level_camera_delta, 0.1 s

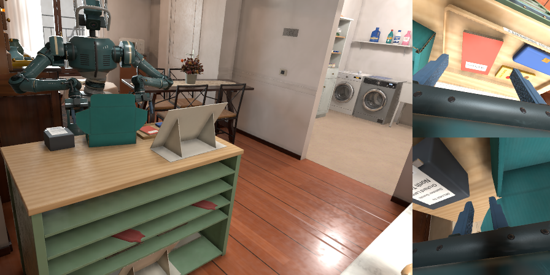R -624 536 1461, 27 82 -51, 88 0 47, 28. L -343 553 1777, 25 94 -23, 68 0 74, 110. Base. Camera 663, 4 36 93, 99 -10 0

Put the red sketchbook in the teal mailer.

R500500500 L514514487 B500500500
